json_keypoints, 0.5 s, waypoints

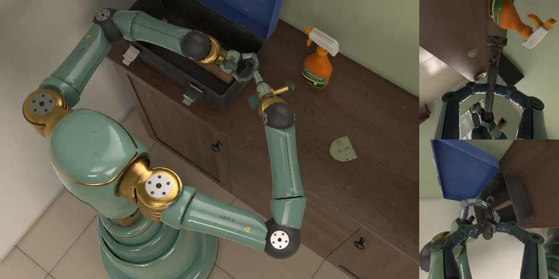R 410 -173 273, 52 68 -52, -19 -50 -84, 13, tips 0 -13 84, 0 11 85. L 434 -154 247, 38 -72 -58, 78 -9 62, 3, tips 0 9 84, 0 -5 84. Camera -65 -473 1337, 25 26 -93, 60 -80 -6
{"right": {"points": [347.8, -254.3, 335.8, 413.0, -164.6, 287.1, 406.8, -181.0, 259.6], "thumb": [0.0, -12.9, 84.4], "index": [0.0, 10.7, 84.6]}, "left": {"points": [388.3, -67.4, 316.0, 443.2, -154.8, 253.8, 425.6, -152.8, 239.7], "thumb": [0.0, 8.8, 83.8], "index": [0.0, -4.8, 84.4]}}

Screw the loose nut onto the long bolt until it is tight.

{"right": {"points": [347.8, -254.3, 336.3, 414.4, -161.0, 293.6, 404.4, -184.5, 253.3], "thumb": [0.0, -18.9, 84.5], "index": [0.0, 19.2, 84.8]}, "left": {"points": [388.2, -67.4, 316.2, 442.0, -154.7, 253.2, 426.5, -153.0, 240.7], "thumb": [0.0, -5.1, 72.9], "index": [0.0, 16.3, 63.4]}}
